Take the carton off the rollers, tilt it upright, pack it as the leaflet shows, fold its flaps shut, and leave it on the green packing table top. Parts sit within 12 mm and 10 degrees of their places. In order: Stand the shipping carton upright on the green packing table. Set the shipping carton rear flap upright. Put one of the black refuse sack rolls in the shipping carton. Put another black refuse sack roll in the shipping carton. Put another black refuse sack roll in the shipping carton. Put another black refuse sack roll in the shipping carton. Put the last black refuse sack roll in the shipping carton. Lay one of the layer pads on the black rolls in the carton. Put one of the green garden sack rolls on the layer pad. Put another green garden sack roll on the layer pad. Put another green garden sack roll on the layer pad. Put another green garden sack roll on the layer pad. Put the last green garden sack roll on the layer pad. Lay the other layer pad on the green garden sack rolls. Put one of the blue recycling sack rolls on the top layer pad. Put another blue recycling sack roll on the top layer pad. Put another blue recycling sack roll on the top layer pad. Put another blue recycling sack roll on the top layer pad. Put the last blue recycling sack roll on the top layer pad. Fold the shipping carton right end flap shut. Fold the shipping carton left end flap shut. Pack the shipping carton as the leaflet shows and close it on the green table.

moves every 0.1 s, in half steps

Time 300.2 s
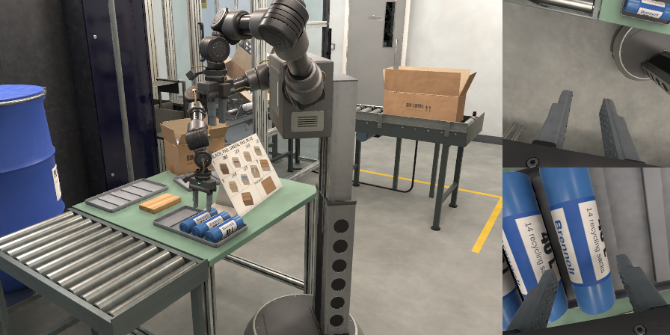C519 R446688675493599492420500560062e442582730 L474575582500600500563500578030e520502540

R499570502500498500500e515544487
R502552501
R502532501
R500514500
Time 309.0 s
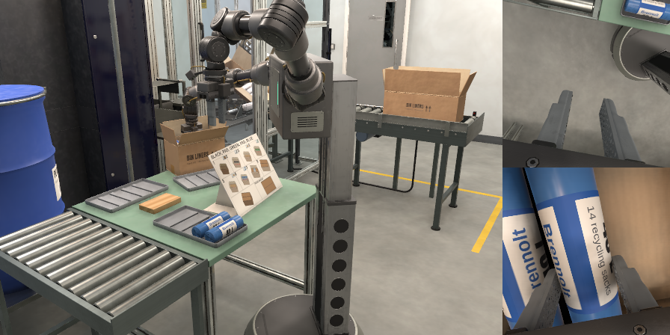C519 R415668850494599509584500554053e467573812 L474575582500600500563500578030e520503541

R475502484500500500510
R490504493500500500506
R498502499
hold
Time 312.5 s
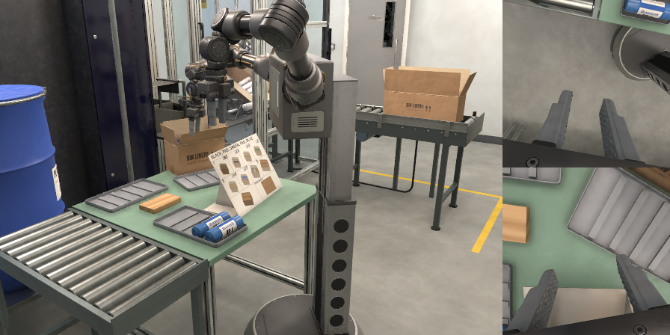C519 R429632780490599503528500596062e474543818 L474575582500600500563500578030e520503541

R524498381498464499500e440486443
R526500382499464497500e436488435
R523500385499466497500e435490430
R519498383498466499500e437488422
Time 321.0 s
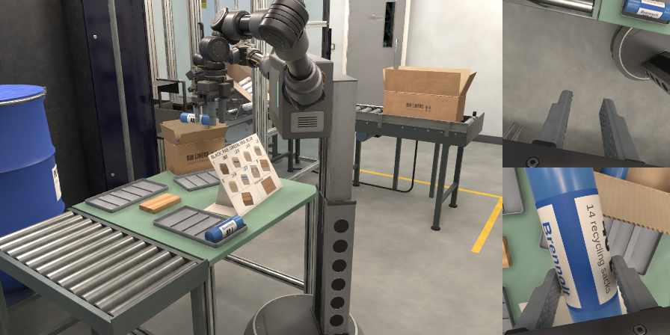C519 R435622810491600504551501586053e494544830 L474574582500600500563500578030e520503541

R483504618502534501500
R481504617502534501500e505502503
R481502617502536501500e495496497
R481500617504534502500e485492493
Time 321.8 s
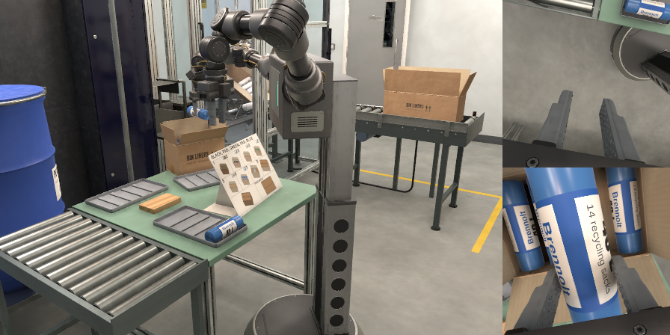C519 R429624854495600508583500555053e489545828 L474574582500600500563500578030e520503541

R491498520504506502500
R496496500
hold
hold
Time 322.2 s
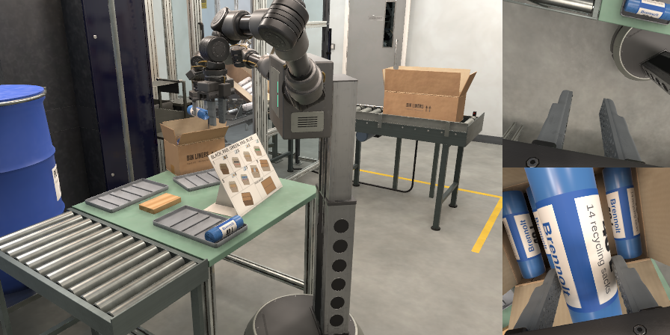C519 R429624855494599509584500554053e488545828 L474575582500600500563500577030e520503541

hold
hold
R496500498
hold
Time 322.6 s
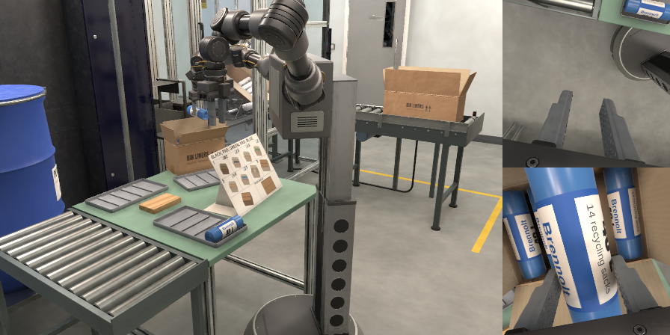C519 R428624855494599509584500554053e488545828 L474575582500600500563500578030e520503541

hold
hold
R500532500
R501566503
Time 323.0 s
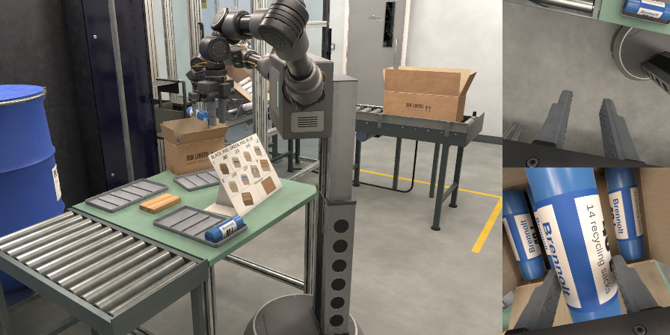C519 R428628855494599509584500554053e487545828 L474575582500600500563500578030e520503541

R502594505
R498602508
R495604511e477558487
R494600513e471564486
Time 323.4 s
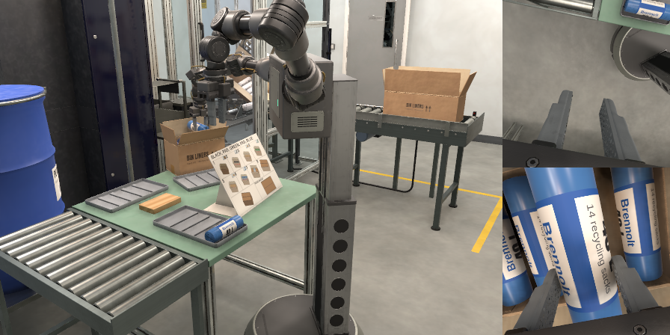C519 R427649856495599509584500554053e484555826 L474574582500600500563500578030e520503541

R497598507
R498594504
R504574502
R508552506
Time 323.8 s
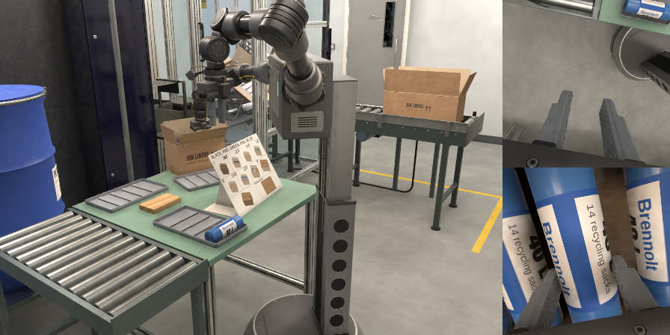C519 R427666857494599509584500554053e479567822 L474575582500600500563500578030e520503541

R514526509
R517512510500500500510
R513504506500500500506
hold
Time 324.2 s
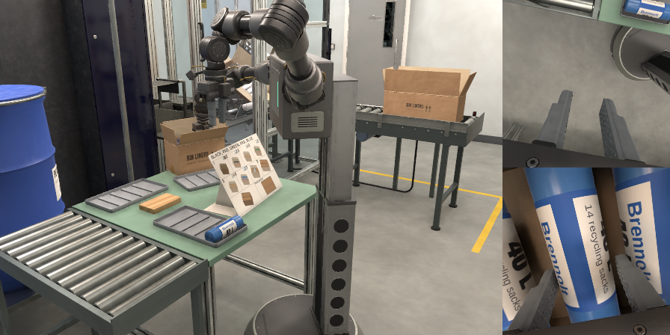C519 R430669859494599509584500555059e480569823 L474574582500600500563500577030e520503541

hold
hold
hold
R500498500
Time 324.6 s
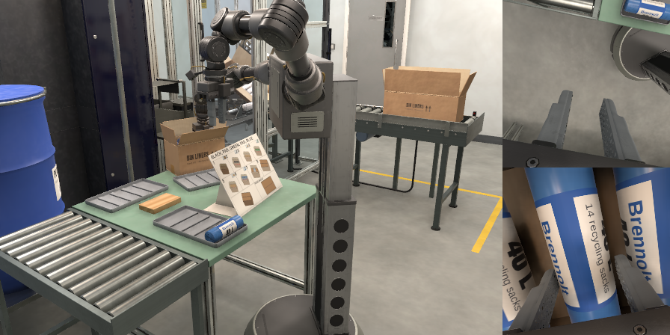C519 R430669859494599509584500555059e480569823 L474575582500600500563500578030e520503541

R500498500
hold
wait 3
R502500501
hold
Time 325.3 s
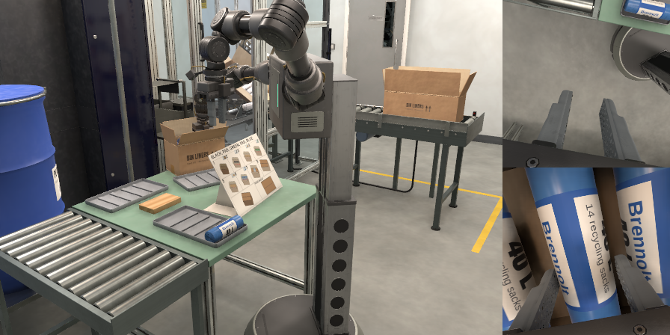C519 R430669859494599509584500555059e480569823 L474575582500600500563500578030e520503541

hold
hold
R500470500
R501438498500500500503
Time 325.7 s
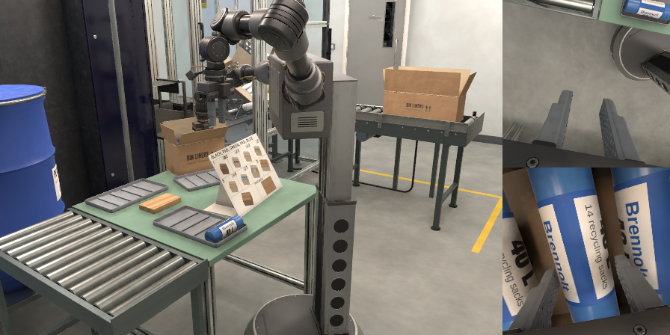C519 R430667859495599509584500555059e480568823 L474575582500600500563500578030e520503541

R498408495
R500396485500498500500
R503396464500492500500
R507404442500486500500
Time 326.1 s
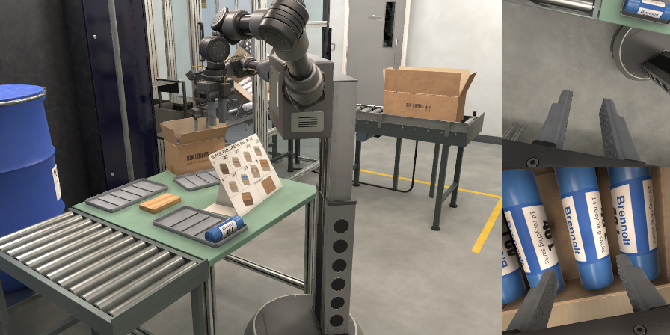C519 R430645854493599509582500557062e488557828 L474575582500600500563500578030e520503541

R513422420498480499500
R515440406499474497500
R519460394499470497500
R521476388500470500500e524490509
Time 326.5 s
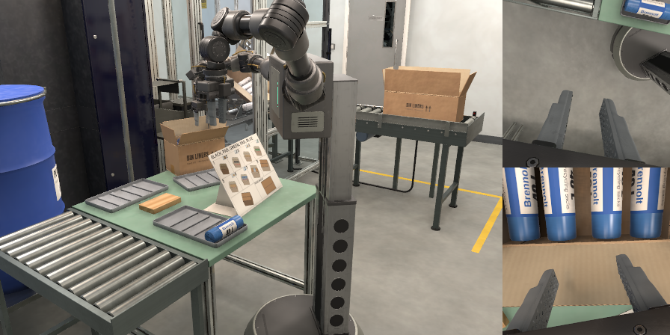C519 R433634835492599508570500571062e496553832 L474575582500600500563500578030e520503541

R524488383498468499500e512492503
R524494381498468499500e502494501
R523498380498468499500e489498495
R522498382498470499500e478492490
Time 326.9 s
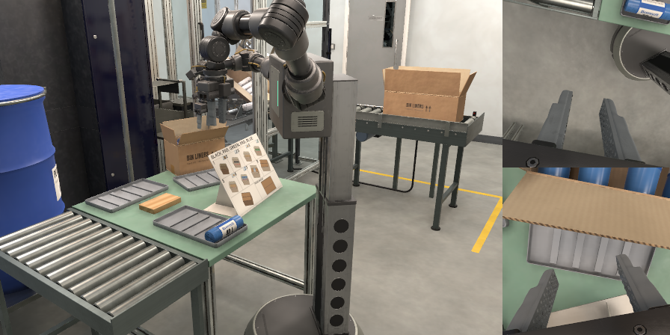C519 R438632812490599506553500585062e498551833 L474575582500600500563500578030e520502540

R522498382499468497500
R517498382499468497500
R511498382498468499500e442474468
R505498381498470499500e429470458
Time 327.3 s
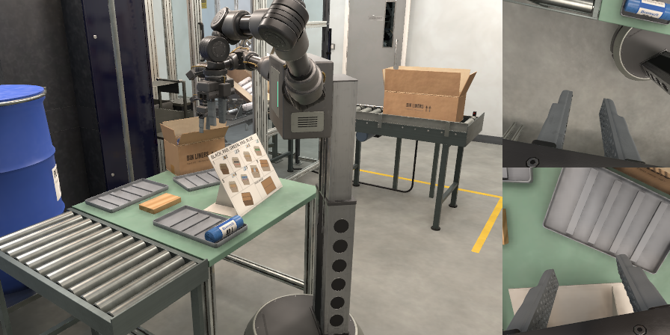C519 R441632789489599504533499594062e489548829 L474575582500600500563500578030e520503541

R499498380498470499500e422470450
R495498378498468499500e414476438
R491498381499468497500e414480433
R488496380498468499500e413482422
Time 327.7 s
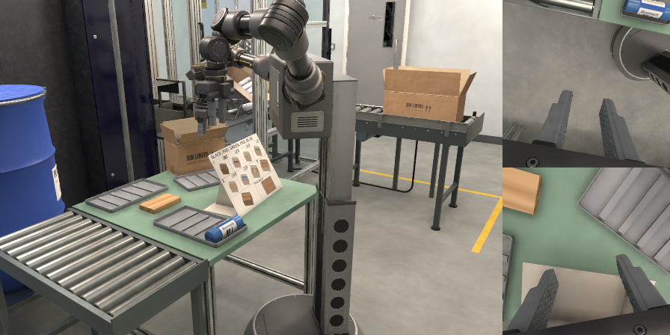C519 R439631765489599502512499599062e472543817 L474575582500600500563500578030e520503541

R489498382498470499500e419482418
R489498382498470499500
R495498383498470499500
R499496383500470500500
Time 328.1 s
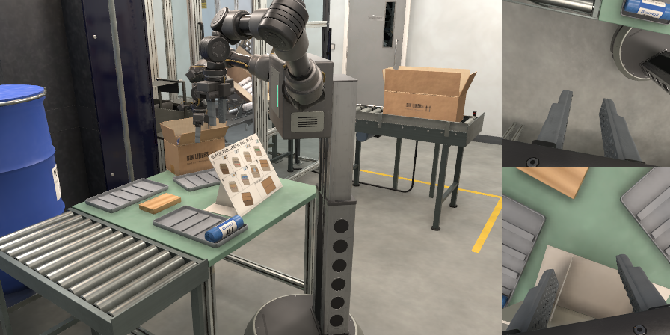C519 R437631741489599499491500600062e456540799 L474575582500600500563500577030e520503541

R508496383500472500500
R515496383500474500500e447486396
R525498386498474499500e457488394
R533498387498474499500
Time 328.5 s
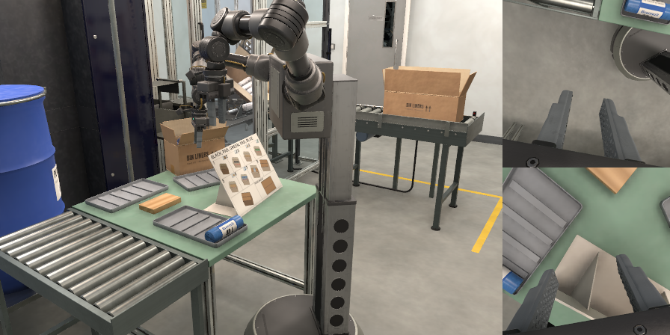C519 R441630717490599497472500596062e445538777 L474575582500600500563500578030e520503541

R540500391500474500500
R545500393500474500500
R553500397500472500500
R558500399498472499500
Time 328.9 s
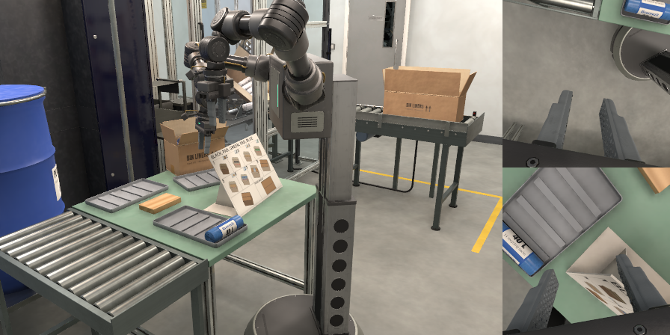C519 R449630698490599496457499590062e439538754 L474575582500600500563500578030e520503541

R562516405498472499500e495510387
R562534414498474499500e500522392
R557560430500476500500e501550399
R550580440500478500500e504572411
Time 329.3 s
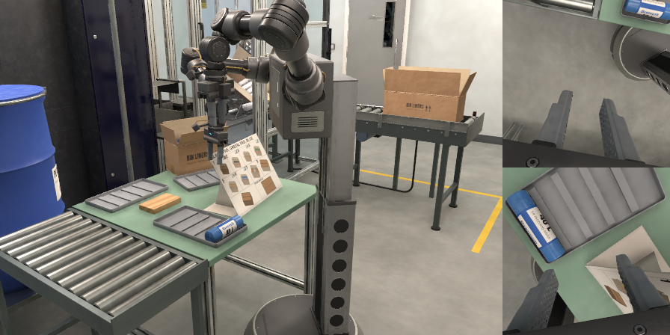C519 R462639679492599494440500580062e439542732 L474575582500600500563500578030e520503541

R542594447500480500500
R537598449497480501500
R531596448497482501500
R527596446497482501500
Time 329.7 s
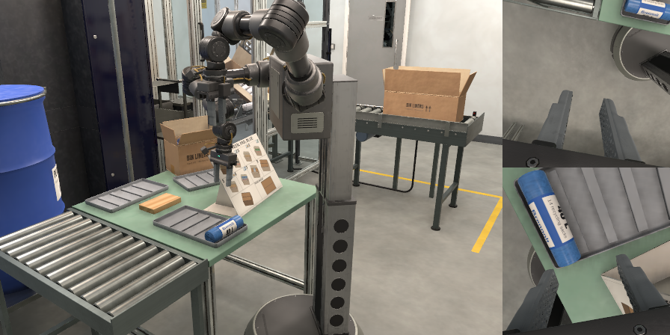C519 R469659668493599493429500571062e441560718 L474574582500600500563500578030e520503541

R523594442500482500500e527594451
R520594439500484500500e531586453
R515584443500486500500e532576460
R511570452497488501500e530566470
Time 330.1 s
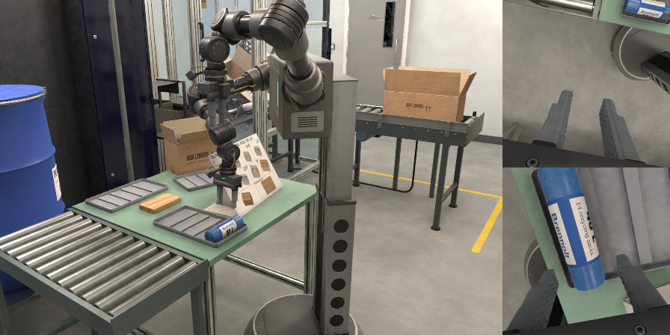C519 R473677657494600493422500562062e447578707 L474575582500600500563500577030e520503541

R506540474497492501500e518540486
Re506516496
hold
hold
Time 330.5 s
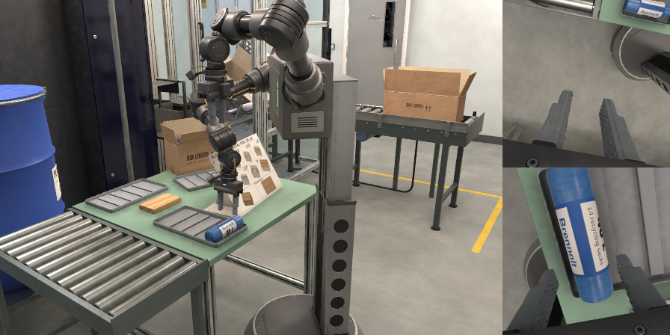C519 R474680654494599491420500560062e449583706 L474575582500600500563500578030e520503541

R500500500
R500516500e506524505
R500546500e514554513
R499568502e520566514
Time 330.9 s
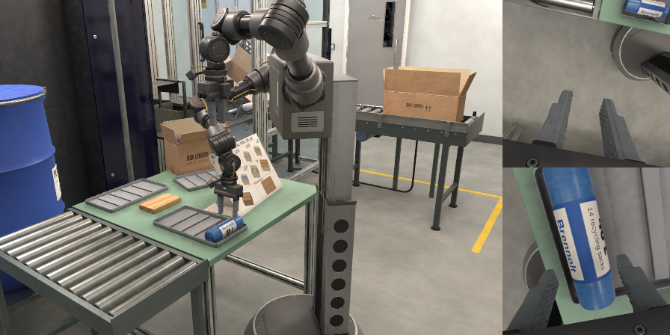C519 R474686654494599492420500560062e450587707 L474575582500600500563500578030e520503541

R499574502500498500500e524570515
R499560502e523562517
R499542502
R499522502
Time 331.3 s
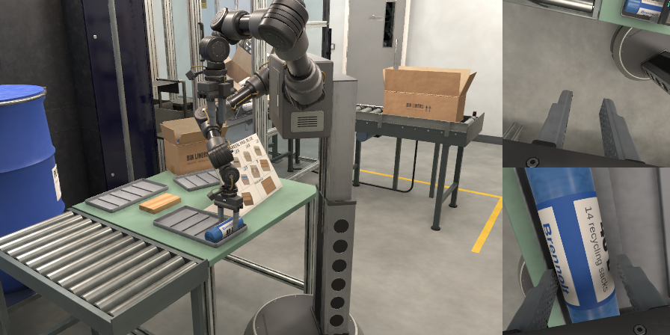C519 R473697655494599492420500560062e454599710 L474575582500600500563500578030e520503540

R500510500
hold
hold
R502500501500500500460
R500500500500500500460
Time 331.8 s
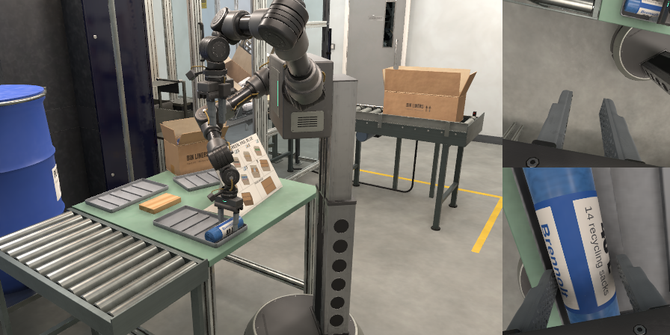C519 R473698655494599492420500560062e455600710 L474575582500600500563500578030e520503540

R500500500500500500460
R500498500500500500460
R500498500500500500490
R500500500500500500490
R500500500499500502490
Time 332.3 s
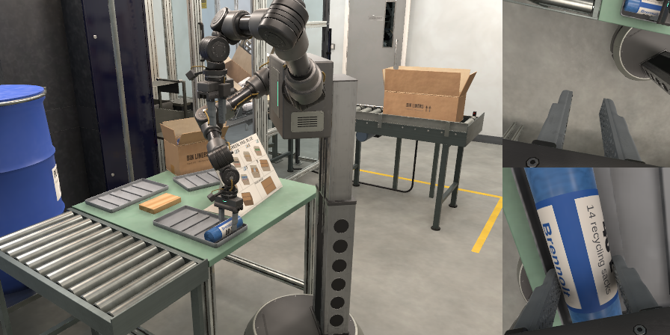C519 R473698654494599492420500560053e455600710 L474575582500600500563500578030e520503540

hold
hold
hold
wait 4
R500472500
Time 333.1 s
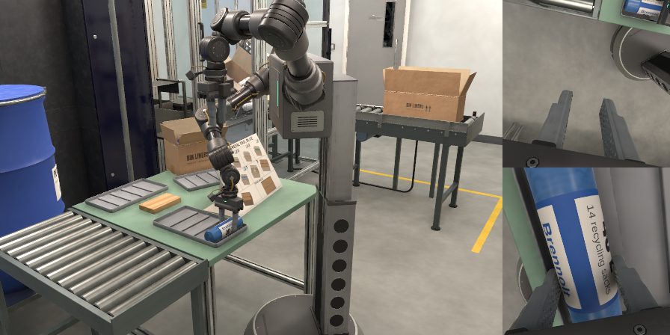C519 R474697655493599492420500560053e455600710 L474575582500600500563500578030e520503540

R499444502
R497412505500502500500
R497398512501504498500
R491388524501508498500e461410508
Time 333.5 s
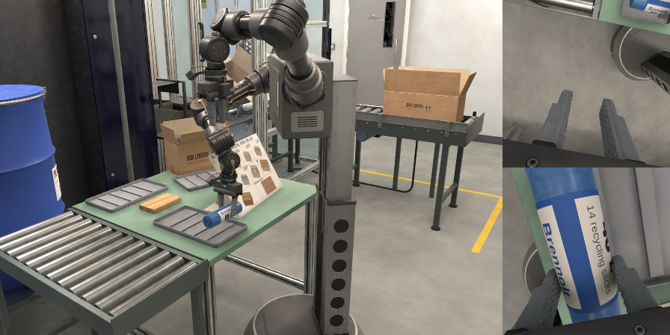C519 R473679656494599491421500561053e450591711 L474575582500600500563500578030e520503540

R487390538501510498500e461396513
R483392550502512501500e461376517
R482394553502514501500e468368522
R477396553501516498500e477368531
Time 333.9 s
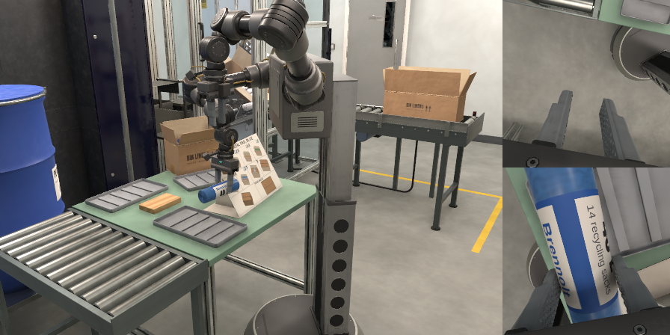C519 R469658665492599492427500568053e442568714 L474575582500600500563500578030e520503541

R475396553501518498500e481386546 Le500496500
R470400555501518498500e485402561
R467402557501518498500e495398562
R461404559501520498500e503386570
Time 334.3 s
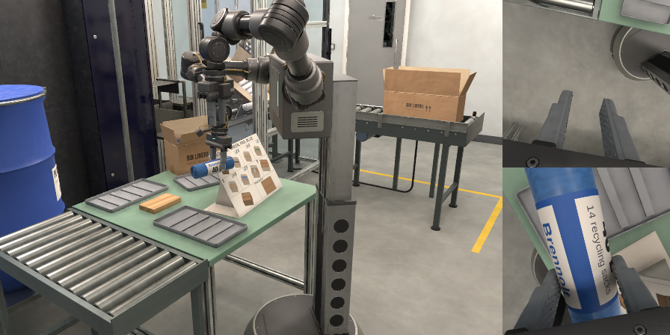C519 R463638676492599493436500577053e439546725 L474575582500600500563500578030e520502541

R457410564502522501500e506402578
R451422572500524500500e508424596
R445436580500526500500
R442456592500528500500
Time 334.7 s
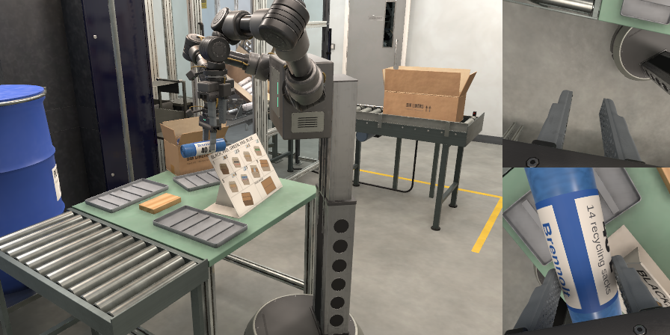C519 R453623691491599494450500587053e441529744 L474575582500600500563500578030e520503541

R444472602500530500500
R450488607500530500500
R454494609500530500500
R458500609502528501500e527504608
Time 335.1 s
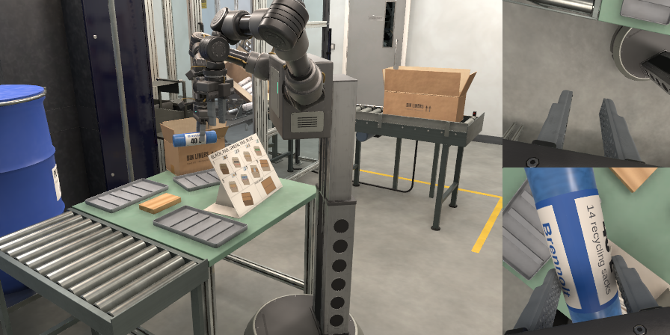C519 R443621712490599496469501595053e444528768 L474575582500600500563500578030e520503541

R464500611502530501500e534504606
R471500614502530501500e541506605
R479500616500530500500e549510602
R487502618500532500500
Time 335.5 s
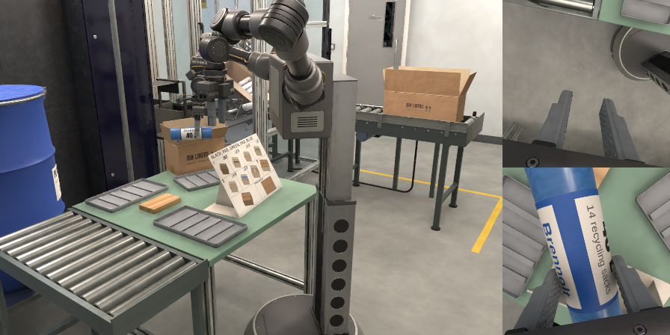C519 R438621735490599498490500599053e453530789 L474575582500600500563500578030e520503541

R491502619500532500500
R493502618502532501500
R492502616502532501500
R491504615502532501500e566520572
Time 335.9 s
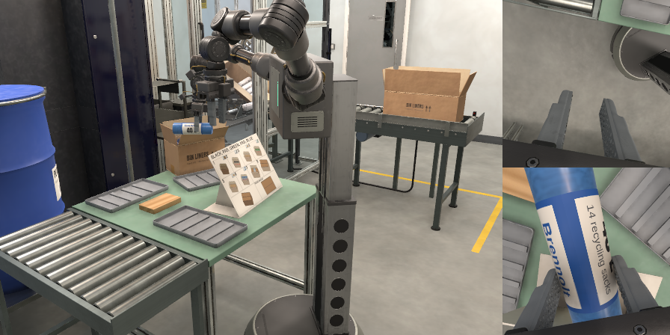C519 R436622759490599501513500599053e466534809 L474575582500600500563500578030e520503541

R483502616500532500500e568516567
R479502616500532500500e562518556
R473502615502532501500e552518544
R469504614502532501500e545516536
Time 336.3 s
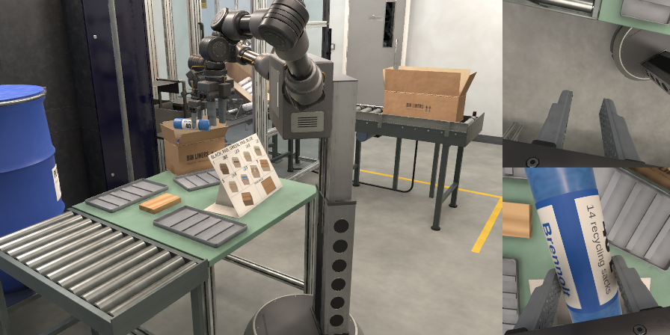C519 R432623783490599503535500594053e478538821 L474574582500600500563500578030e520503541

R467502613502534501500
R468502611502534501500
R468502611502532501500
R467502613502532501500
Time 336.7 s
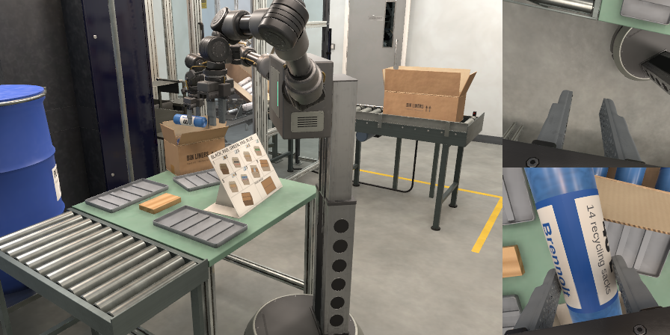C519 R425623806492600505555500583053e485541825 L474575582500600500563500578030e520502541

R467502613502532501500
R469502600502530501500
R473502582502524501500
R482500547504514502500
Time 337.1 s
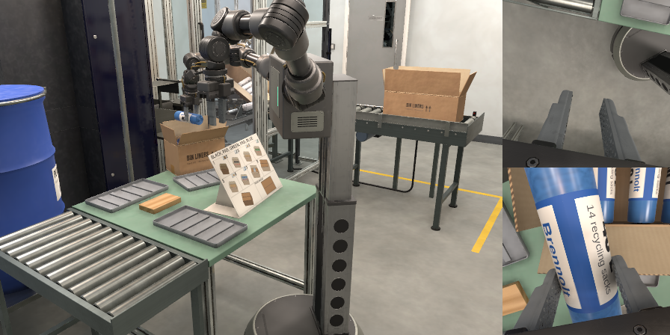C519 R420624825493600506570500571053e484543825 L474574582500600500563500578030e520502541

R492498516
R498496499502500501500
hold
hold
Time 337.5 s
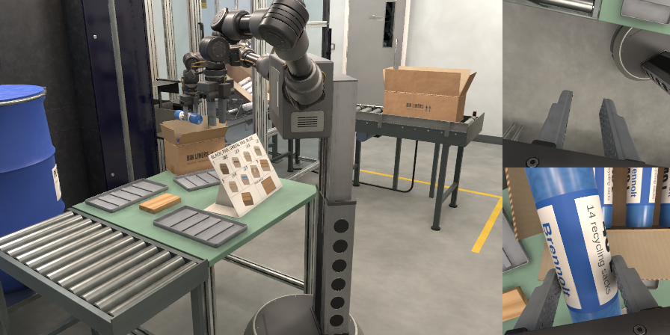C519 R420624826493599507571500571053e483543825 L474575582500600500563500578030e520502541

R500500500 B504500496
B516500484
B532499468
R493504501 L488502501 B546498453
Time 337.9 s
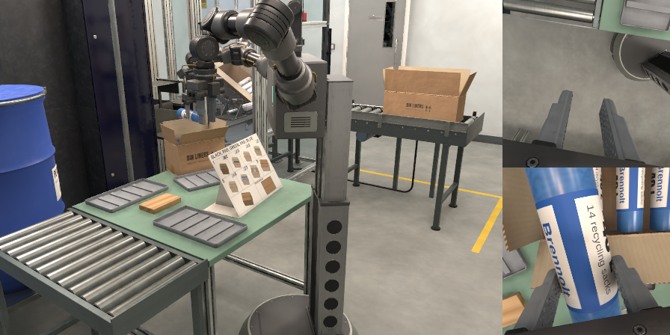C519 R422623831492599508574500568053e483543827 L466574585499600500566500575030e508502542

R487508505 B553498448
Re503490499 B553498449
L498500504 B545498456
B531499468
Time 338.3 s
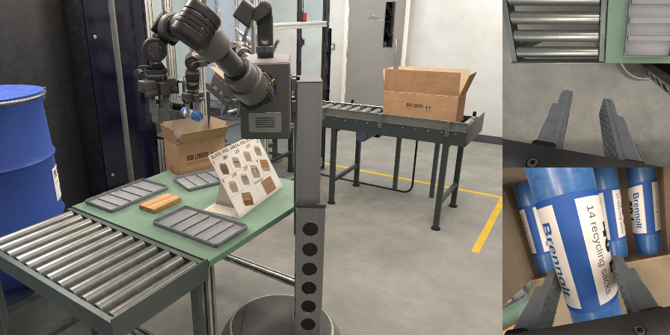C519 R421625850495600508583499555053e484542835 L425575601501600500577499564030e468503550

R513490495
R511490492 L519496491
hold
L505500494
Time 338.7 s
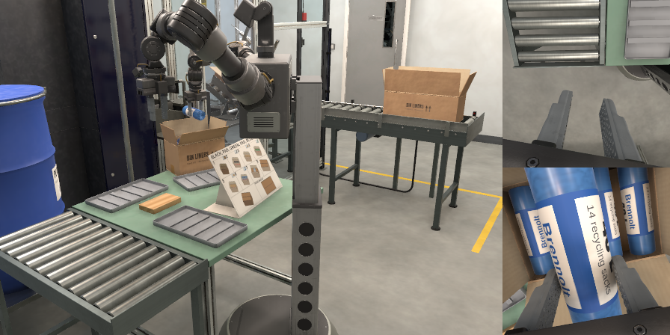C519 R423623850494599509584500555053e484542837 L426574600500600500578500563030e462503551

hold
hold
hold
hold
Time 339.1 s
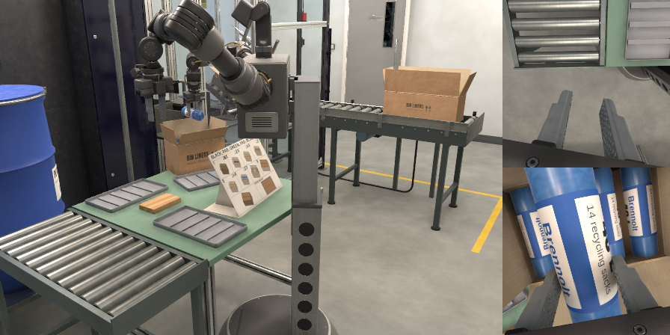C519 R421625851495599509584500555053e484542837 L424575601500600500578500563030e462503551

hold
hold
R498504499
R496532503
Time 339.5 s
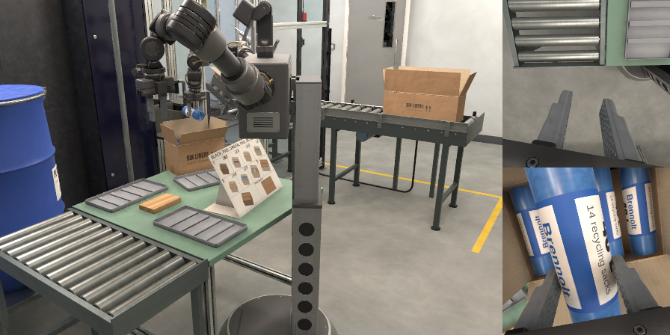C519 R422624850494599509584500555053e484542837 L425575601500600500578500563030e462503551

R500564504
R501588507
R500598509
R496598509
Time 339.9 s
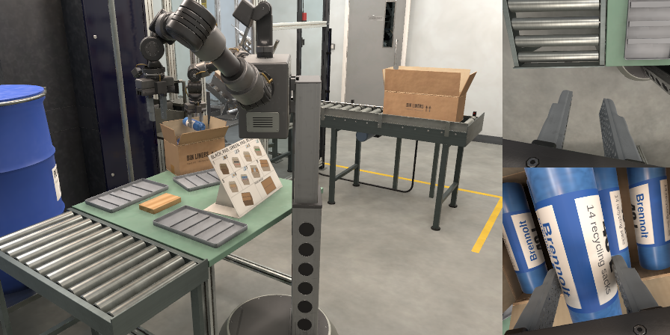C519 R422643852495600508584500555053e481549836 L425574601500600500578500563030e462503551

R493594510
R494578508
R498562504
R502542501
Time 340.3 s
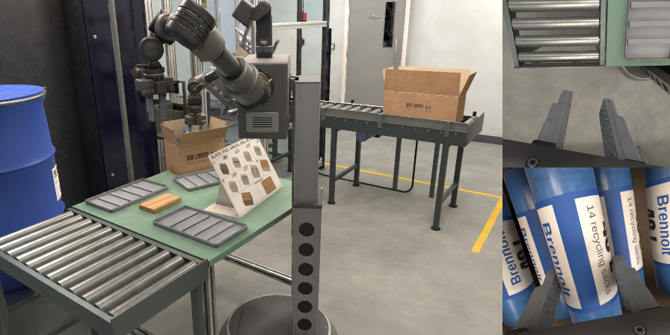C519 R421658853495599509584500555053e477557835 L425575601500600500578500563030e462503551

R502524501500502500510
R500508500500502500509
hold
hold
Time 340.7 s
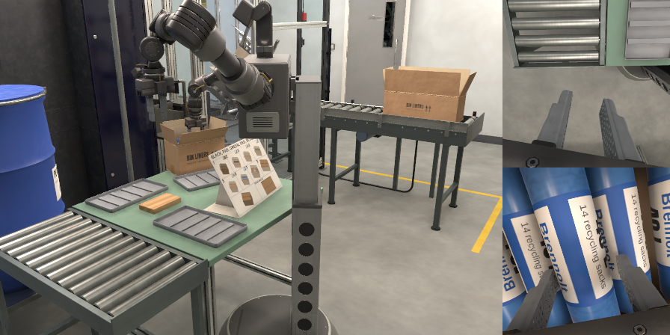C519 R421660853495599509584500554062e475559834 L425575601500600500578500563030e462503551

hold
hold
hold
hold
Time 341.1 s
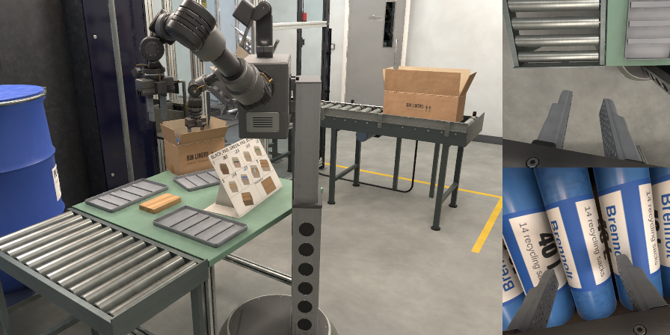C519 R421660854495599509584500554062e476559834 L425575601500600500578500563030e462503551

hold
R501470498
R497438496502500501460
R483414490503500504460
